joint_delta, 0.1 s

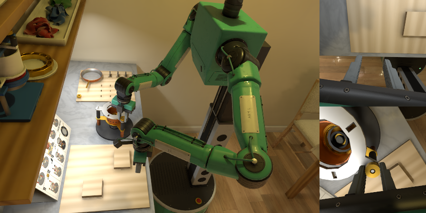R joints 26 -8 -45 87 13 -110 168, 497 87 154, 0 0 -100, -87 49 0, 27. L joints 29 71 -51 116 66 -80 30, 446 409 200, 0 0 -100, -17 -99 0, 42. Torso joints 901. Base. Camera 562 965 1015, -21 -73 -65, -98 15 14

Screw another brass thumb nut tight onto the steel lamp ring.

R498501501505499495503495 L500500500502499500502500 B500500500
